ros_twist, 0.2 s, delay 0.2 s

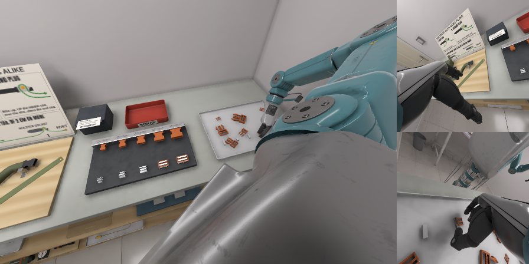R 158 -554 18, 0 0 -100, -18 98 0, 26, tips 16 18 106, 16 75 108, 6 43 74. L 462 226 227, 0 0 -100, -100 0 0, 96, tips 15 12 123, 21 -106 124, 4 -106 125. Base. Head -49 52. Camera 111 -57 526, 41 -47 -78, -75 -66 0

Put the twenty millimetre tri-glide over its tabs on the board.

right_twist: {linear: {x: 0.005, y: 0.015, z: -0.001}, angular: {x: 0.00, y: 0.00, z: 0.65}}
right_gripper: {position: 0.026}
right_thumb: {thumb_x: 0.000, thumb_y: 0.000, thumb_z: 0.000}
right_index: {index_x: 0.000, index_y: 0.000, index_z: 0.000}
right_middle: {middle_x: 0.000, middle_y: 0.000, middle_z: 0.000}
left_twist: {linear: {x: 0.000, y: 0.000, z: 0.000}, angular: {x: 0.00, y: 0.00, z: 0.00}}
left_gripper: {position: 0.096}
left_thumb: {thumb_x: 0.000, thumb_y: 0.000, thumb_z: 0.000}
left_index: {index_x: 0.000, index_y: 0.000, index_z: 0.000}
left_middle: {middle_x: 0.000, middle_y: 0.000, middle_z: 0.000}
cmd_vel: {linear: {x: 0.000, y: 0.000}, angular: {z: 0.00}}
head: {pan: 0.00, tilt: 0.00}
